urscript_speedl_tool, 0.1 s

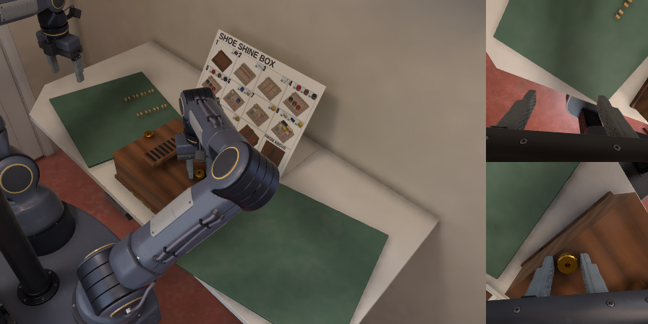R -69 807 759, 0 100 0, -98 0 -20, 35. L -464 706 1034, 0 100 0, 90 0 -45, 80. Base. Camera 1825, 4 71 70, 100 -5 0

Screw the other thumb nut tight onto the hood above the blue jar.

speedl(in_tool([0.003, 0.004, -0.002, 0.00, 0.00, 0.00]), a=5) # right
rq_move(255) # right
speedl(in_tool([-0.005, -0.002, -0.002, 0.00, 0.00, 0.00]), a=5) # left
rq_move(69) # left
set_base([0.000, 0.000, 0.00])
